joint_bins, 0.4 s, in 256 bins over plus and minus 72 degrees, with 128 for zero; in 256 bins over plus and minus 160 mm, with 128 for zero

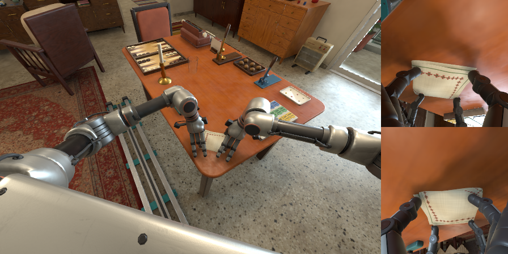R joints 71 30 -95 106 74 -62 -100, 548 -43 18, 1 32 -95, -100 4 0, 73, tips 0 -46 145, 23 102 130, 0 45 147, -23 100 131. L joints 48 28 -57 90 -117 81 56, 538 67 18, 6 -32 -94, 99 14 2, 74, tips 0 47 145, 23 -102 129, 0 -45 146, -23 -103 129. Torso joints 618. Base. Head 14 52. Camera 122 19 621, 60 15 -78, 25 -97 0

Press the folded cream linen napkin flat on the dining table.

129 129 129 129 129 127 129 152 128 128 128 128 128 128 128 128 128 128 128 128 131 129 129 131 130 132 131 150 128 128 128 128 128 128 128 128 128 128 128 128 128 128 128 128 128 128
